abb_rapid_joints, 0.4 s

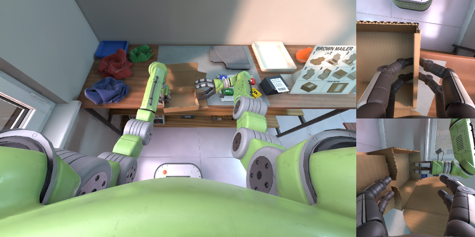R joints 18 38 23 14 117 -136 -62, 584 -128 112, -10 95 -30, -3 29 96, 102, tips 19 -59 146, 18 59 147, -18 59 146, -18 -59 147. L joints -12 11 42 52 48 -132 -24, 564 97 39, 1 0 -100, -10 100 0, 3, tips 18 10 144, 18 -9 143, -18 -9 143, -18 10 144. Torso joints 699. Base. Head 0 64. Camera 95 -1 725, 44 0 -90, 0 -100 0
T_ROB_R: MoveAbsJ [17.8,38.0,23.2,13.6,117.3,-136.0,-61.5], vmax, fine, tool0;
T_ROB_R: g_MoveTo 101.6;
T_ROB_R: Set_thumb [18.8,-58.8,146.3];
T_ROB_R: Set_index [18.4,58.9,146.9];
T_ROB_R: Set_middle [-18.4,58.9,146.3];
T_ROB_R: Set_ring [-18.4,-58.9,146.6];
T_ROB_L: MoveAbsJ [-11.7,10.8,41.9,52.3,48.5,-132.1,-24.3], vmax, fine, tool0;
T_ROB_L: g_MoveTo 2.8;
T_ROB_L: Set_thumb [18.3,9.9,143.8];
T_ROB_L: Set_index [18.4,-9.0,143.4];
T_ROB_L: Set_middle [-18.4,-9.2,143.4];
T_ROB_L: Set_ring [-18.4,9.8,143.9];
Set_torso [699.1];
Set_base [0.0,0.0,0.0];
Set_head [0.1,64.0];

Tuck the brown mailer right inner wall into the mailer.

T_ROB_R: MoveAbsJ [18.7,36.4,27.0,14.4,114.7,-137.2,-59.3], vmax, fine, tool0;
T_ROB_R: Set_thumb [18.8,-59.9,146.3];
T_ROB_R: Set_index [18.4,57.9,146.9];
T_ROB_R: Set_middle [-18.4,58.7,146.7];
T_ROB_R: Set_ring [-18.4,-58.6,146.7];
T_ROB_L: MoveAbsJ [-11.9,10.9,41.3,52.2,48.1,-131.4,-24.7], vmax, fine, tool0;
T_ROB_L: g_MoveTo 0.0;
T_ROB_L: Set_thumb [18.3,-8.6,133.5];
T_ROB_L: Set_index [18.4,15.1,130.3];
T_ROB_L: Set_middle [-18.4,13.9,131.3];
T_ROB_L: Set_ring [-18.4,-18.1,127.5];
Set_base [-0.2,0.0,0.0];
